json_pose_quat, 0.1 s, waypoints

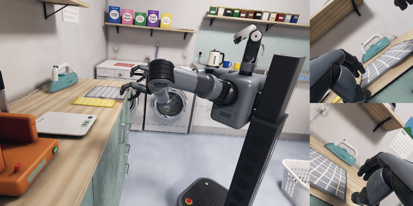R 672 196 985, 47 38 -79, 62 50 61, 39, tips 17 19 124, 26 75 125, 6 75 124, -15 75 121. L 559 350 920, 51 41 -75, -59 -47 -66, 39, tips 17 -19 123, 26 -75 125, 6 -75 124, -15 -75 121. Camera -252 971 1282, 63 -68 -36, -71 -70 9
{"right": {"position": [0.672, 0.196, 0.985], "rotation": [0.138, 0.408, 0.854, 0.291], "gripper": 0.039, "thumb": [0.017, 0.019, 0.124], "index": [0.026, 0.075, 0.125], "middle": [0.006, 0.075, 0.124], "ring": [-0.015, 0.075, 0.121]}, "left": {"position": [0.559, 0.350, 0.920], "rotation": [0.318, -0.844, 0.405, -0.151], "gripper": 0.039, "thumb": [0.017, -0.019, 0.123], "index": [0.026, -0.075, 0.125], "middle": [0.006, -0.075, 0.124], "ring": [-0.015, -0.075, 0.121]}}

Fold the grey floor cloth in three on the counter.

{"right": {"position": [0.679, 0.207, 0.958], "rotation": [0.138, 0.408, 0.855, 0.290], "index": [0.026, 0.076, 0.125], "middle": [0.006, 0.075, 0.125]}, "left": {"position": [0.559, 0.351, 0.921], "rotation": [0.315, -0.845, 0.405, -0.149], "thumb": [0.016, -0.019, 0.123]}}
